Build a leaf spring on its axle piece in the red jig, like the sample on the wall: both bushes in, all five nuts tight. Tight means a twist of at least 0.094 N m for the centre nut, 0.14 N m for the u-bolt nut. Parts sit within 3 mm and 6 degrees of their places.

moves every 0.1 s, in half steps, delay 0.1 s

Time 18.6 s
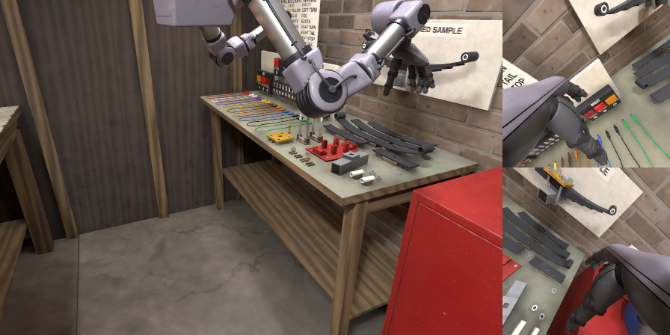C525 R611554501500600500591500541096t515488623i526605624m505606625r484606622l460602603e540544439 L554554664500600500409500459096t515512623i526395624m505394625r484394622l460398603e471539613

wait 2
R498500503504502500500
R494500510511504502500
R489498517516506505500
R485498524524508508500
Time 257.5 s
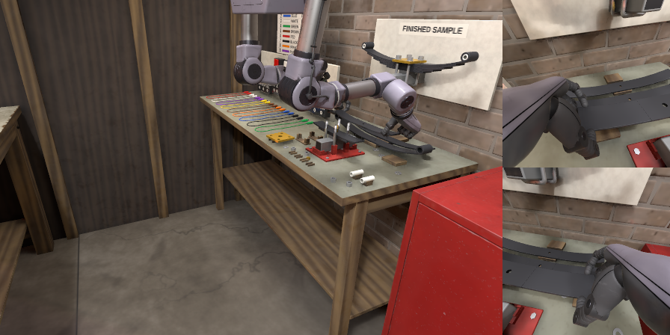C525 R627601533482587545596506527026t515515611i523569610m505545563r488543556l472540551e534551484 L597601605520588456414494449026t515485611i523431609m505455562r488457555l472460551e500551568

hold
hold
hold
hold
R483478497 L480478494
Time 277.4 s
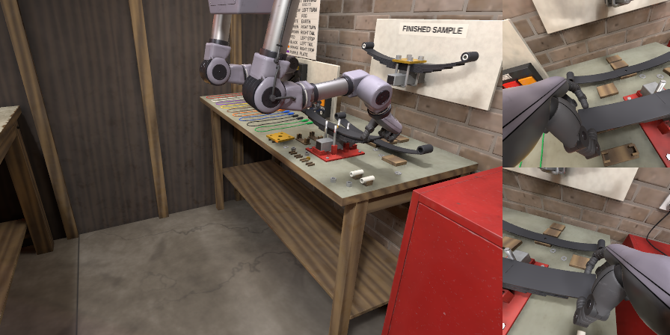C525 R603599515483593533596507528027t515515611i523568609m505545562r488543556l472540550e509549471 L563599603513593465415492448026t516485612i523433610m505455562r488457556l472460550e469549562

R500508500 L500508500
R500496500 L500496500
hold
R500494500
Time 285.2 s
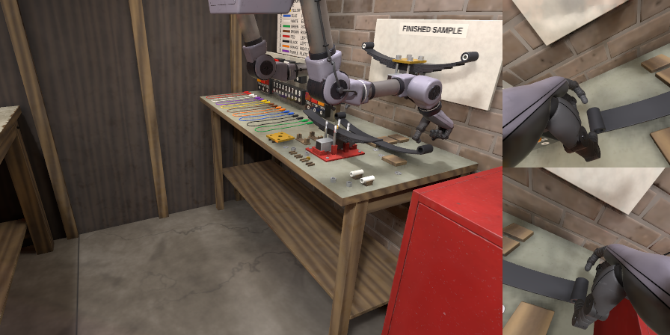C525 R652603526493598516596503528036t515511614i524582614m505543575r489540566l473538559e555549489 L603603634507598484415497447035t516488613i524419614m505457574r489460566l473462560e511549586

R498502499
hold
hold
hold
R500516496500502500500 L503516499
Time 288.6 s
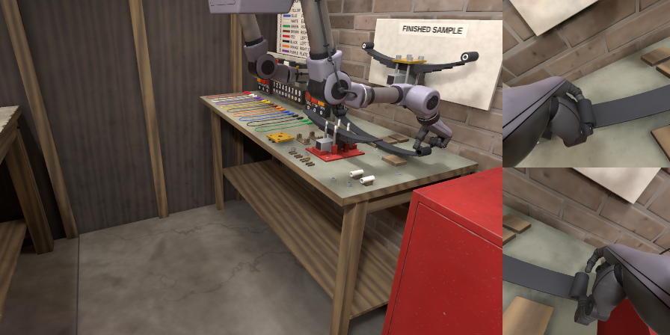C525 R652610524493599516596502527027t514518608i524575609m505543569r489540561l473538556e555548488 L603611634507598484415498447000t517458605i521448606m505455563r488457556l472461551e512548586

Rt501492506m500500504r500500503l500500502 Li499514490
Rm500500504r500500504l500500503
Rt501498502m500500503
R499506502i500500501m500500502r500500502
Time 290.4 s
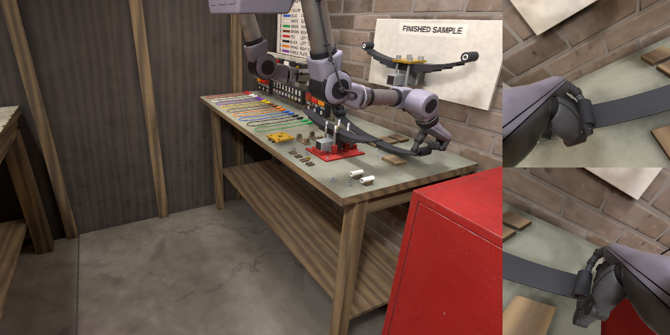C525 R652613525493599516596502527028t515515609i523572609m505543574r489540566l473538559e556548489 L603611634507598484415498447000t517458605i521448606m505455563r488457556l472460551e512548586

Rt500504499i500498499
Rt501513498i500491496m500500498r500500498l500500498
Rt502520495i499484492m500500497r500500497 Li499515488
Rt502522494i499481491m500500497l500500497
Rt502522494i499480491m500500497r500500497 Lt501486494
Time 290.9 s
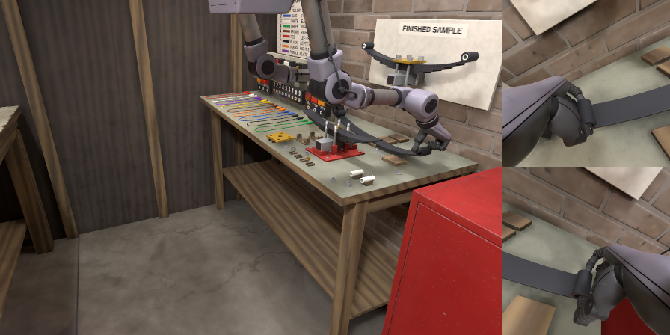C525 R651614525493599515596503528017t516523608i523566608m505543572r489540563l473538558e556548489 L603612634507598484415497447000t517458606i521448606m505455563r488457556l472460551e512548586

R506482499t501515495i499488496m500500497r500500497l500500498 L503484502
R506462499t500509497i499493499m500500497l500500498 L505466503
R506438499t500507498i500493499m500500497r500500497l500500498 L502448504498500499500
R506414499497500498500t500508497i499491497m500500497l500500498 L496434502497500498500
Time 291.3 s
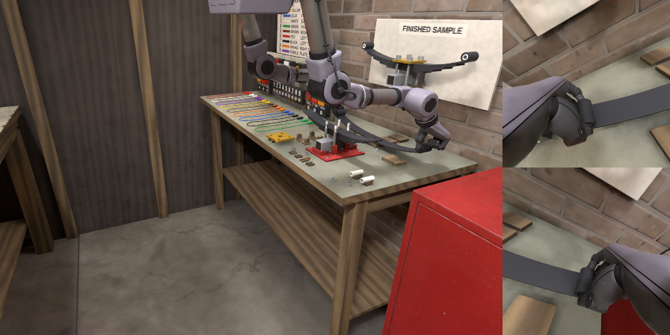C525 R651610525493599515596503527000t518539604i521552603m505543568r489540560l473538555e554549488 L603608633507598484415497447000t517458606i521448606m505455563r488457556l472460551e511549585

R494404494495498497500t500511496i499489496m500500497r500501497l500501498 L483426497495500497500
R477402488495498497500t500513494i499488494m500500497l500501498 L467426489495500497500
R454418476t501514493i499486492r500501498l500501498 L448436477497500498500
R436436462i499486491m500501498r500501499 L438448468
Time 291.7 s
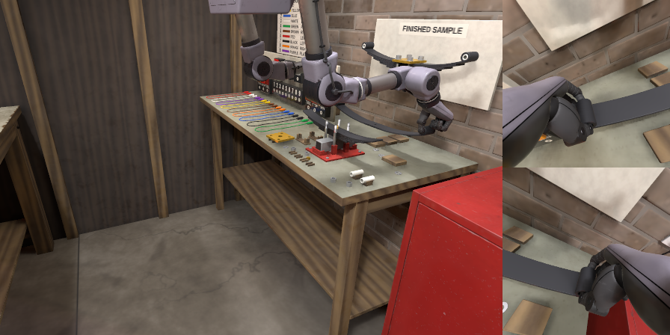C525 R648592523495599513596501528000t517540605i521550606m505543565r488541557l473539553e548550488 L598595631509598481416497446000t517458606i521448607m505455563r488457556l472460551e504551583

R426448456t501515493i499485490r500501499l500501499 L429454462
R425452458m500501499r500501499l500501499 L426458463
R431456464 L426460468
R432462465i499485489 L425464469
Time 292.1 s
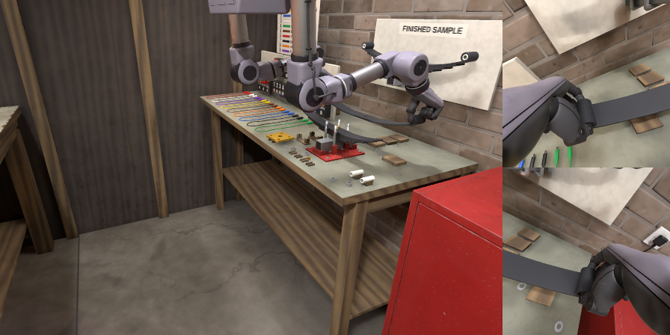C525 R634584516495599512596501528000t517540606i521550606m505545563r488542556l472540551e537552484 L585588624509598481416497446000t517458606i521448607m505455563r488457556l472460551e494552577

R434474466 L427474470
R437480465 L433484472i499516487
R439488466 L438490475
R439492469i499485488 L439492476
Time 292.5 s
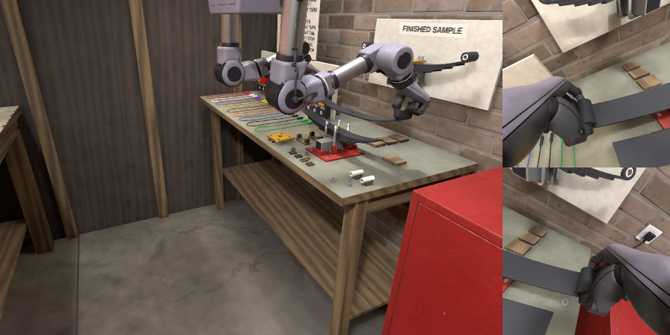C525 R618579509495599512596502528000t517540606i521549607m505545563r488543555l472540551e520551478 L569583617509598481416497446000t517458606i521448607m505455563r488457556l472460551e477551567

R448498474 L447496483
R461506483 L459502491
R480506490t501515493 L476504497
R494500494i499484488 L488498500t501487495i499516486
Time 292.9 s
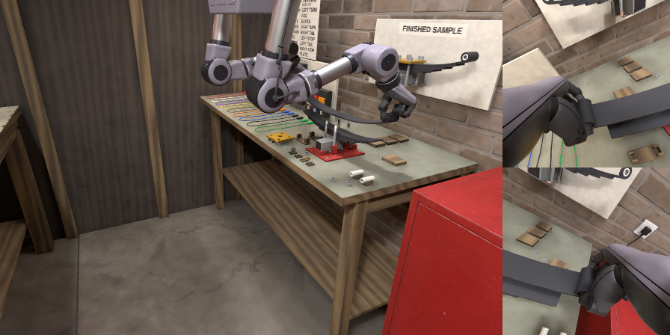C525 R608580505495599512596502528000t517540606i521549607m505545563r488543555l472540551e510549476 L559584613509598481416497446000t517458606i521448607m505455563r488457556l472460551e468549564

R503496495
R505494496498500499500 L501494503
Ri499484487
hold
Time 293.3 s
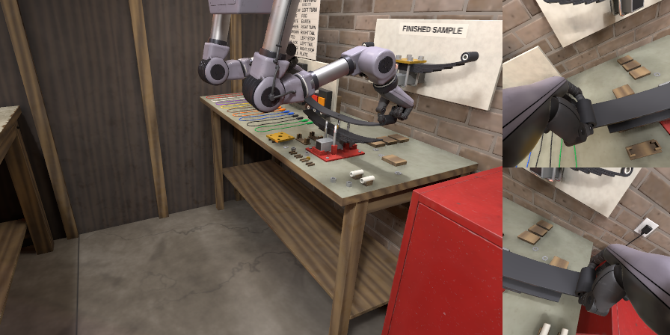C525 R607581504494599512596502528000t517540606i521549607m505545563r488543555l472540551e509549476 L558584612509598481416497446000t517458606i521448606m505455563r488457556l472460551e467549564

R504494498
L501494503
Rt501515494
hold
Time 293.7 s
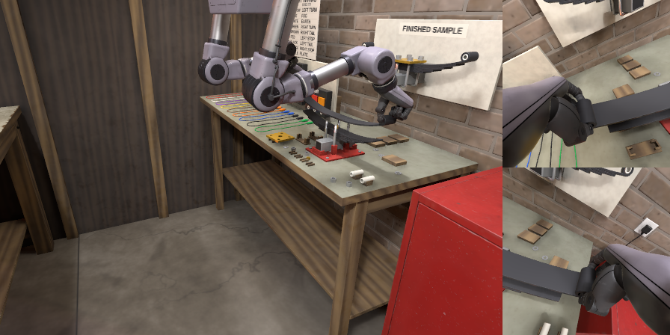C525 R607581504494599512596502528000t517540606i521549607m505545563r488543555l472540551e509549476 L558584612509598481416497446000t517458606i521448607m505455563r488457556l472460551e467549564

Ri499484486
R504500498503498499500 L498496503
R504516498504498500500 L496500502503500502500
R504520498506498502500 L496502502
R504512498 L497500501504500500500i499516485
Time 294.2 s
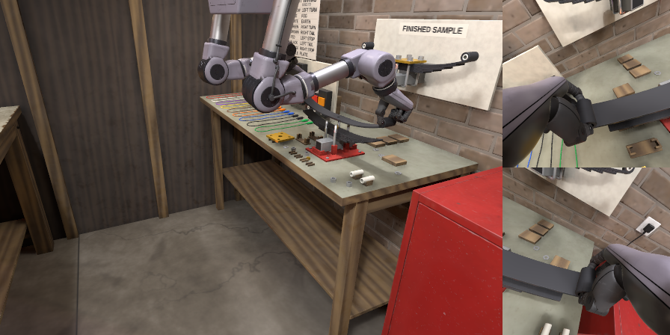C525 R607585504493599514596502528000t517540606i521549607m505545563r488543555l472540551e509549473 L557585612508598482416497446000t517458606i521448607m505455563r488457556l472460551e467549562

L498496503503500499500
R504496498 Lt500488496
Ri499483485
hold
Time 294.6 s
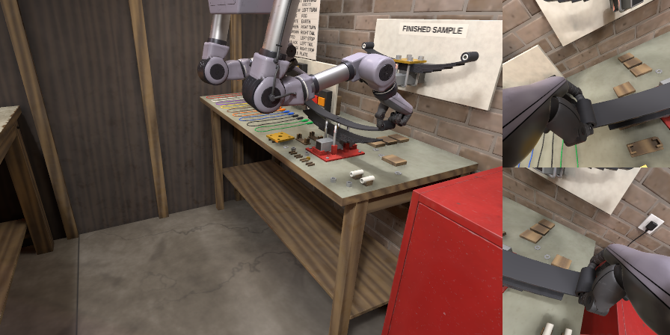C525 R607586505493599515596502529000t517540606i521549607m505545563r488543555l472540551e509549472 L557585612508598483416497446000t517458606i521448606m505455563r488457556l472460551e467549561

hold
Rt501514495 Li499517485
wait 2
R504496498500500500500 L501496506
R504500498 L501500506i499517484
R502504497 L502504504
R503504495 L502506504500502500500
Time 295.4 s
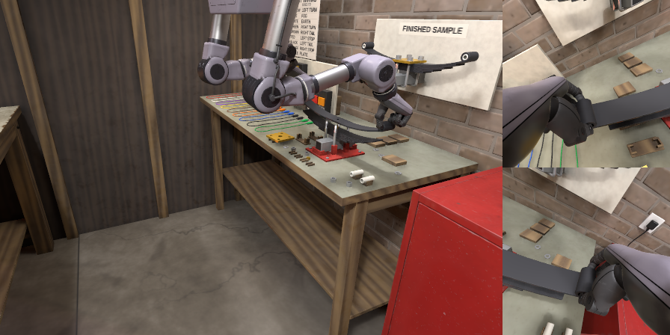C525 R607587505493599515596503528000t517540606i521549607m505545563r488543555l472540551e509549472 L557586612508598483416497446000t517458606i521448606m505455563r488457556l472460551e467549562

R505504496i499483484 L502506504
R507506497498500499500 L501506506
R507506497t500514495 L500506504500500500500
R506506499i499483483 L498506503t500488497
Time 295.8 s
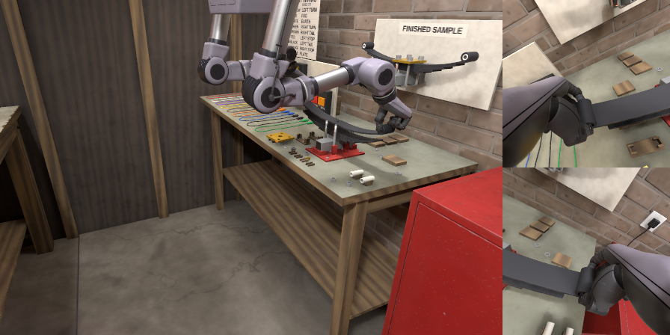C525 R607589504493599514596503528000t518540606i521549607m505545563r488543555l472540551e509549472 L557589612507598483416497446000t517458606i521448606m505455563r488457556l472460551e467549562

R507504497 L501506503
R507504497 L501506503
R505504496 L501506503
R504506498 L501506503
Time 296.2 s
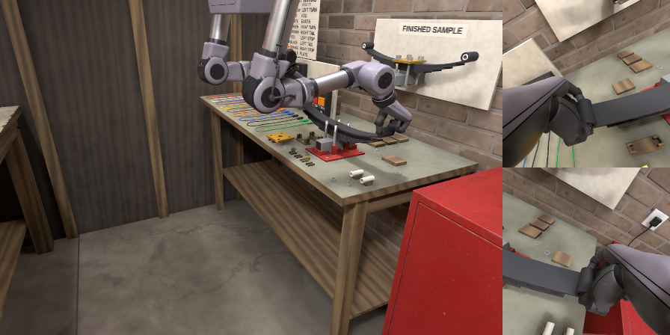C525 R607592504493599514596503528000t517540606i521549607m505545563r488543555l472540551e509549472 L557591612507598483416497446000t517458606i521448607m505455563r488457556l472460551e467549562

R502506497t500514496 L501506503
R504506498 L501506503
R504506498 L501508503
Ri499482482 L502504504
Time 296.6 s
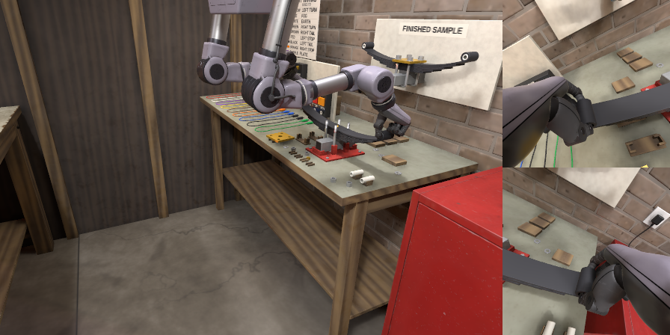C525 R607594504493599514596503528000t517540606i521549607m505545563r488543555l472540551e509549471 L557593612507598483416497446000t517458606i521448607m505455563r488457556l472460551e467549562

R504500498t500513496
R503500499 L500500500
L499500502
hold
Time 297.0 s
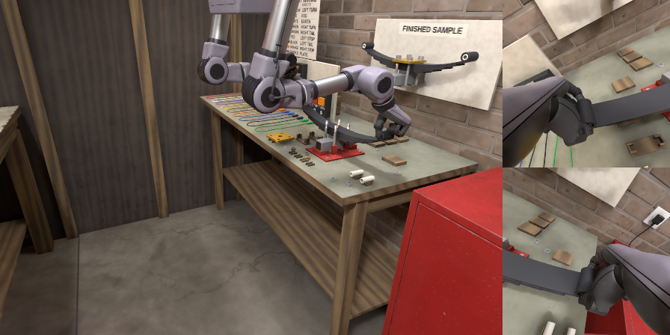C525 R607594504493599514596503528000t517540606i521549607m505545563r488543555l472540551e509549471 L557594612507598483416497446000t517458606i521448607m505455563r488457556l472460551e467549562

hold
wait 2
R500500500500500500500 L500500500500500500500t500489497i499517483
hold
Rt500513497i499482481 Lt500489498
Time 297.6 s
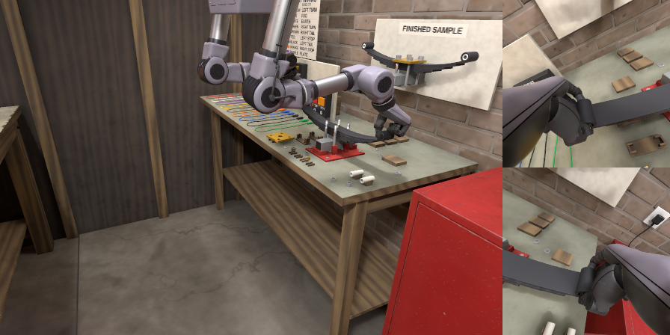C525 R607594504492599514596504528000t517540606i521549607m505545563r488543555l472540551e509549472 L557594612507598483416496445000t517458606i521448607m505455563r488457556l472460551e467549562

hold
Rt500509498i499486488 Lt500493499i499513489
R501500498t500503500i500495497 L499498502t500498500i500504497
Rt500499500i500500501 Lt500501500i500499500
R499500497i500501500 L499498502501502498500
R499498497t499499500i500501500 Lt500501500
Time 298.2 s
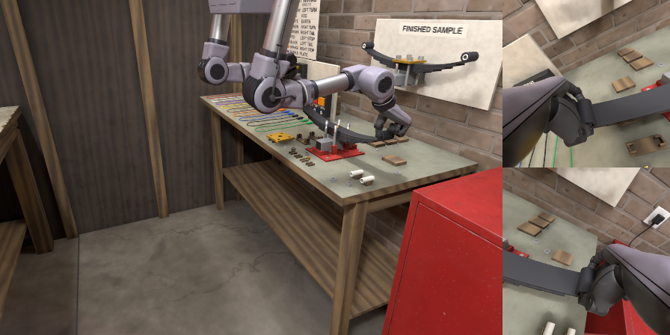C525 R607594504492599514596503528000t518538606i521550607m505545563r488543555l472540551e509549472 L557594612507598483416497446000t518459606i522447607m505455563r488457556l472460551e467549562

R499498497501500498500t499499500i500501500 Lt499501500i500500499
Rt499498501i500502500 L499496502t499501500
Rt499498501 Lt499501500
Rt499497501
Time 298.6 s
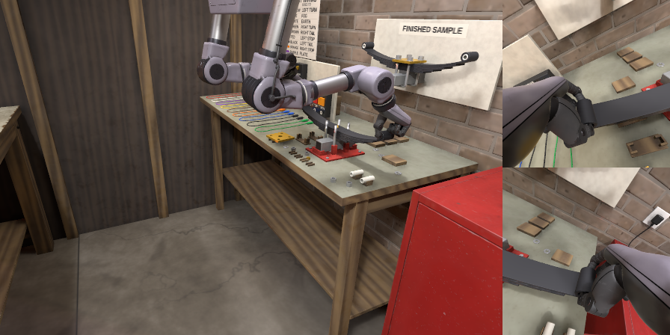C525 R607594504493599514596503528000t518537607i521553607m505545563r488543555l472540551e509549471 L557594612508598483416497446000t518460606i522445607m505455563r488457556l472460551e466549562

Ri500500499
Rt498498500
Rt498498500 Lt498500500
Lt498501500i500499500
Rt497493501i500506501m500499503r500499503l500499502 Lt498506501i501495501m500500502r500501502l500501501
R500498500t496489502i501511502m500500506r500498506l500499504 Lt497510502i501492502m500501505r500501505l500501504
Rt496488502i501512502m500500506r500497507l500499504 Lt497513502i501492502m500502507r500503506
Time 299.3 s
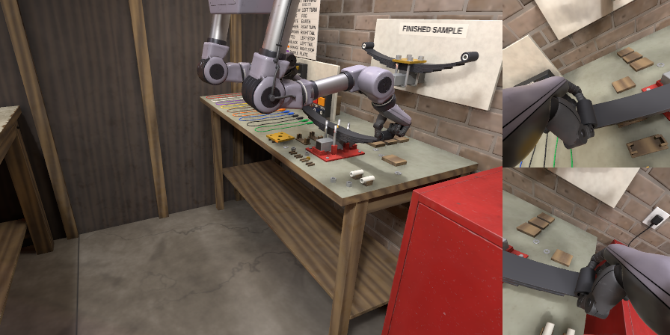C525 R607594504493599514596502528002t517533607i522556607m505544564r488542557l472539552e509549471 L557594612508598483416497446000t517463607i522443607m505455564r488458557l472461551e466549562

Rt496490501i500506501m500500506r500498506l500499505 Lt496512502i500496502m500501508r500502507l500501505
Rt497493501i500501501m500499505r500500505l500499504 L498498499t497509500r500501505l500501505
Rt497495500m500499504l500499504 Lt497506500m500500504r500500504
Rt498498500m500500503 Lt498503500m500500502
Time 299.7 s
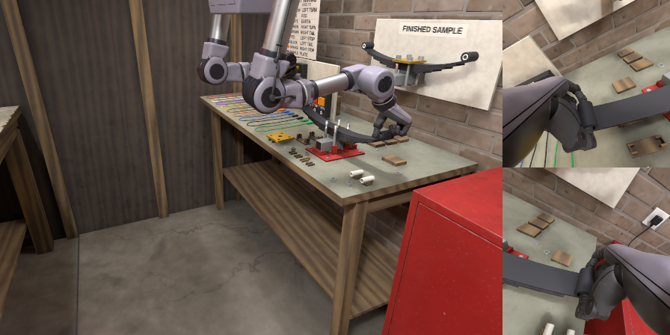C525 R607593504493599514596502528016t515522608i522564609m505543573r489540565l473538558e509549471 L557593612508598483416497446014t515476608i522437610m505457573r489460565l473462558e467549562

Rr500500501 Lt498500501l500500501
Rt499501500 Lt499499501
Rt499502500 Lt499498500
Rt500501501 Lt499497500
Rt501504501 Lt500496500
Rt500504501
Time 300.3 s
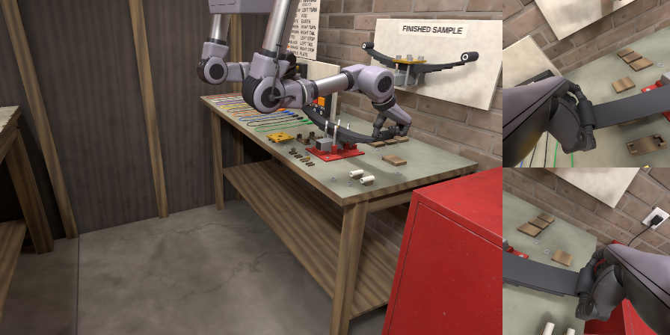C525 R607593504493599514596503528015t515523607i522563610m505544574r489540566l473538559e509549471 L557593612508598483416497446012t515474608i522437610m505457574r489460566l473462559e466549562

Rt500501501i501505500 Lt500501500i501496500
R500500500 L501500503t499503500i500495500
L501498503t499504500
hold
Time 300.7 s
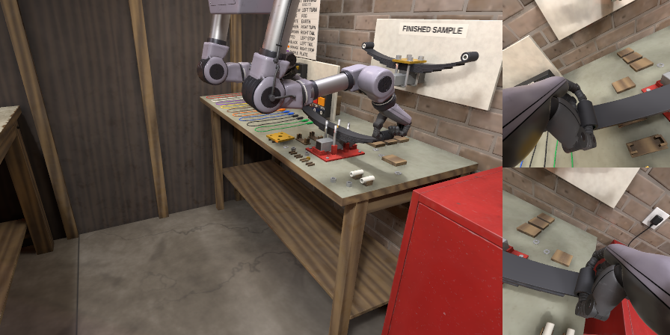C525 R607593504493599514596503528016t516525608i523568609m505544574r489540566l473538559e509549471 L557593613508598483416497446015t515475608i523433610m505457574r489460566l473462559e466549562

R500500500t499497500i500502500 Lt499504500i500498500
R500498500t498493500i500505500 L498498499t500508501i501495500
Rt498492500 Lt500508500
Lt500506499
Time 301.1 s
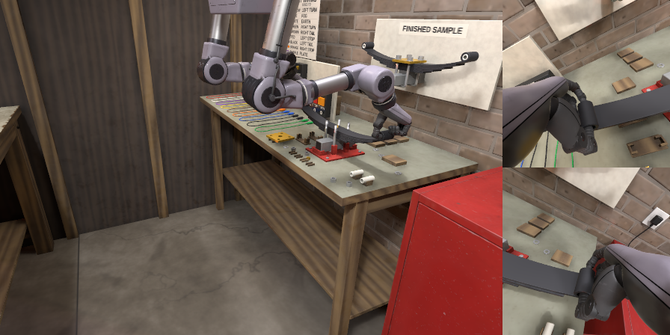C525 R607593504493599514596503528023t515520608i523572609m505544574r489540566l473538559e509549471 L557593612508598483416497446024t515482609i523428610m505457574r489460566l473462559e466549562

Rt500499500 Lt501500499i500498500
R500498500t501497500i500504500 L500498500t501501500i501495500
Ri500505500
hold
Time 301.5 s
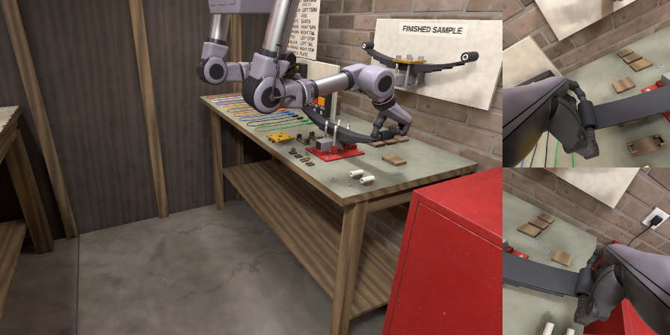C525 R607593504493599514596503528029t515516608i524576610m505544574r489540566l473538559e509549471 L557592612508598483416497446029t516484608i524424610m505457574r489460566l473462559e466549562

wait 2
Rt500498503i500502503 Lt500502503i500498503
R500498500t500495507i500504507 Lt499505507i500495507
Ri500504506 L502498501t500505506
hold
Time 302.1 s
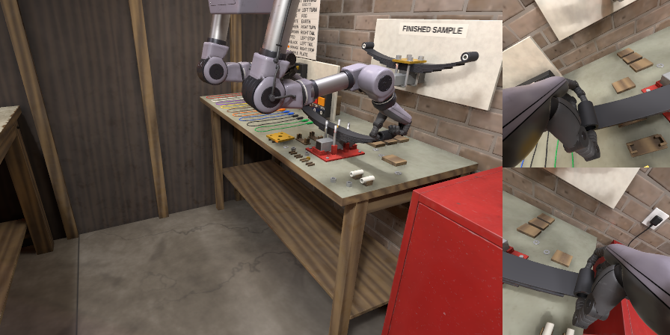C525 R607593504493599514596503528037t515511614i524582616m505544574r489540566l473538559e509549471 L557592612508598483416497446036t515489614i524418616m505457574r489460566l473462559e466549562

hold
hold
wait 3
R500482500
R498466499
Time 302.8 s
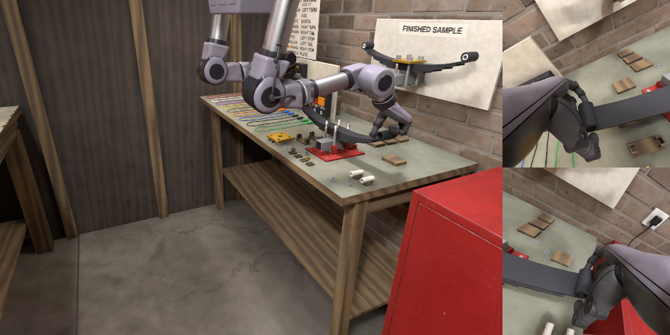C525 R607593504493599514596503528038t515510615i524582616m505544574r489540566l473538559e509549471 L557592613508598483416497446038t515490615i524418617m505457574r489460566l473462559e466549562

R498462499
R500472500
R500482500
hold
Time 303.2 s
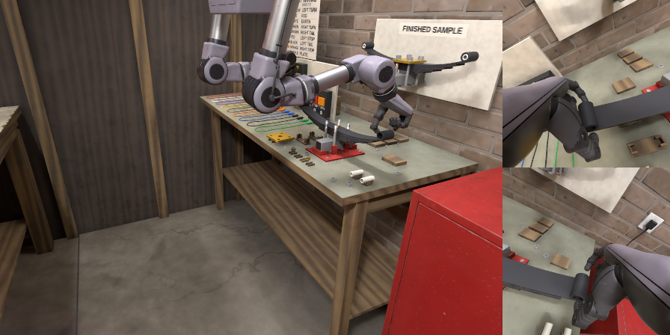C525 R607586504493599514596502528038t515510615i524582616m505544574r489540566l473538559e509549472 L557592613508598483416497446038t515490615i524418617m505457574r489460566l473462559e466549562

hold
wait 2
Rt500498502i500503503
Rt500492507i501510508
Rt500484509i502517509
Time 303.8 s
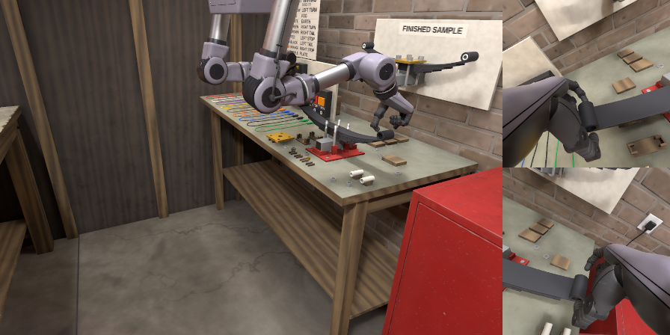C525 R607585504493599514596503528043t515508618i524587620m505544574r489540566l473538559e509549472 L557592613508598483416497446038t515490615i524418617m505457574r489460566l473462559e466549562

Rt500481505i502518505
hold
hold
Rt500497500
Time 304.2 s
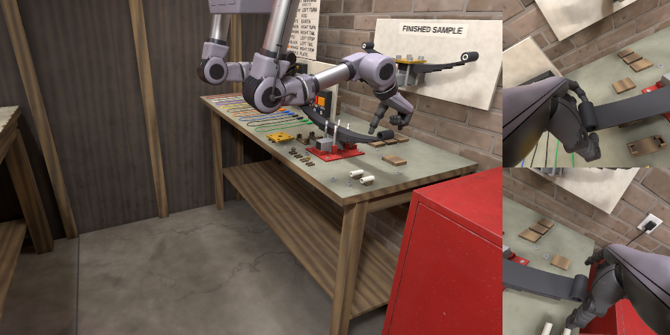C525 R607585504493599514596503528070t515490623i526605625m505544574r489540566l473538559e509549472 L557592613508598483416497446038t515490615i524418617m505457574r489460566l473462559e466549562

Rt500498500
hold
hold
L500478500
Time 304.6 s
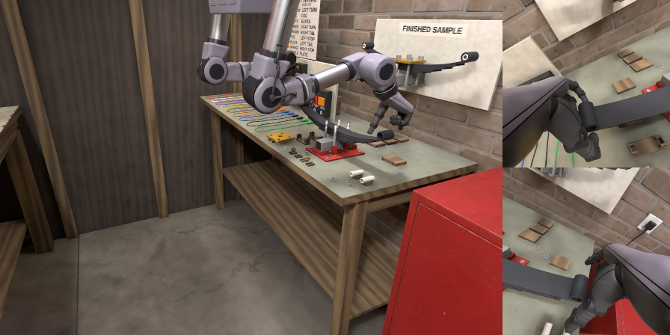C525 R607585504493599514596503528072t515487623i526605625m505544574r489540566l473538559e509549472 L557592613508598483416497446038t515490615i524418617m505457574r489460566l473462559e466549562

L503454502
L518430521505504503500
L528418541510510504500
L537406561514512504500
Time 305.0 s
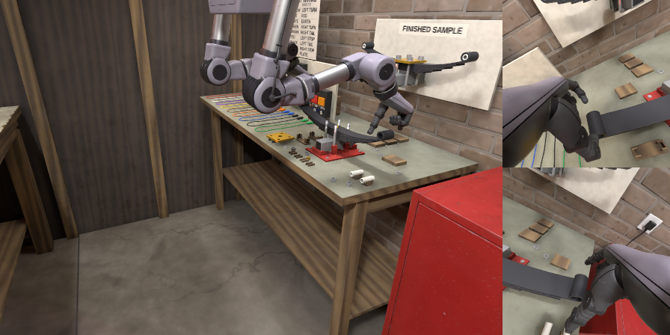C525 R607585504493599514596503528072t515488623i526605625m505544574r489540566l473538559e509549472 L560579617506599486414498449038t515490615i524418617m505457574r489460566l473462559e472551567

L537404568515514507500
L539408569516514508500
L538418564516512505500
R500500500 L527436550512508503500
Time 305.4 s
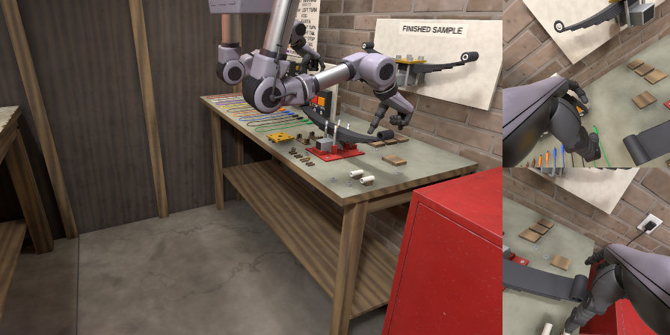C525 R607585504493599514596502528072t515488623i526605625m505544574r489540566l473538559e509549472 L568561631501600497410500457038t515490615i524418617m505457574r489460566l473462559e485552587

L518460535506506502500
L507480519503504502500
hold
L501500498
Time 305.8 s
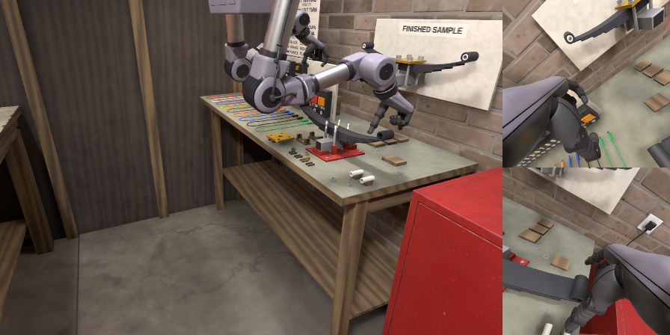C525 R607585504493599514596503528072t515488623i526605625m505544574r489540566l473538559e509549472 L570555636500600500409500460038t515490615i524418617m505457574r489460566l473462559e488551594

hold
hold
B498500504
B494500512
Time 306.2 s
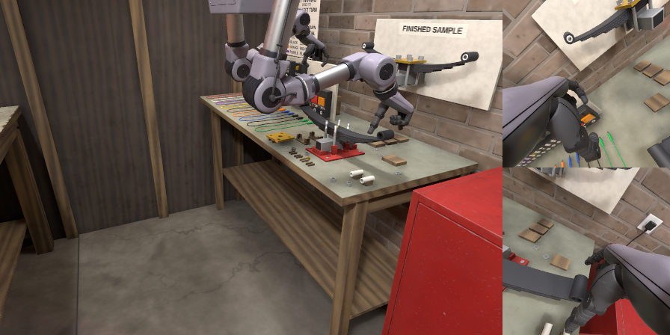C525 R607585504493599514596503528072t515488623i526605625m505544574r489540566l473538559e509549472 L570555636500600500409500460038t515490615i524418617m505457574r489460566l473462559e489551594

B489501521
B484501530
B479501537
B475501545
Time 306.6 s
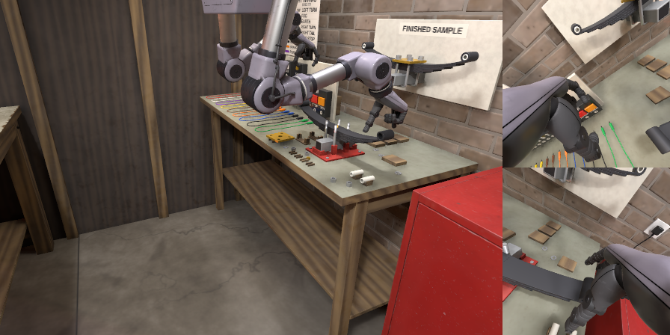C525 R603585511492599513593503536072t515488623i526605625m505544574r489540566l473538559e508549471 L556555639500600500412500452038t515490615i524418617m505457574r489460566l473462559e477551591

B471501553
B468500560
B465500566
B461500573
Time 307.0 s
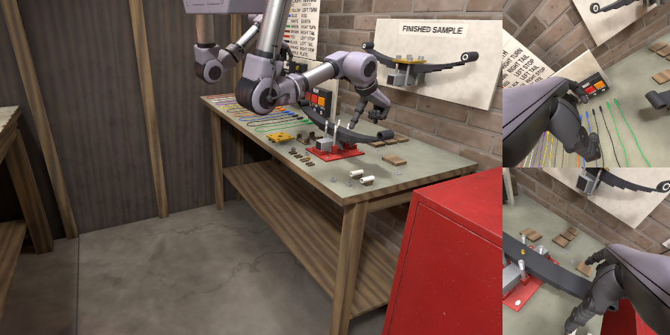C525 R591585522490599512586503551072t515488623i526605625m505544574r489540566l473538559e504549467 L523555641500600500421500438038t515490615i524418617m505457574r489460566l473462559e454551580

B459501575
L500500500 B457500579
B455500583
B454499587
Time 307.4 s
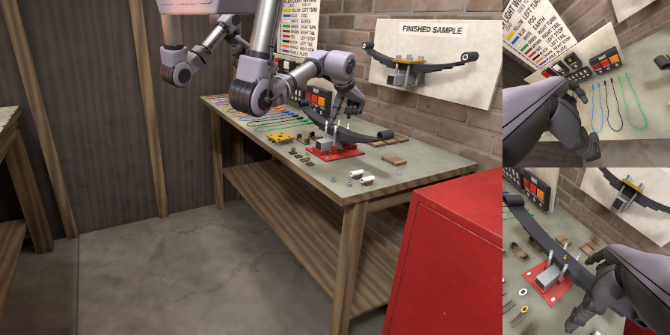C525 R573585535488599509572503569072t515488623i526605625m505544574r489540566l473538559e501549462 L480555635500600500437500422038t515490615i524418617m505457574r489460566l473462559e426551560

B453500587
B453500588
B453500587
B455499584
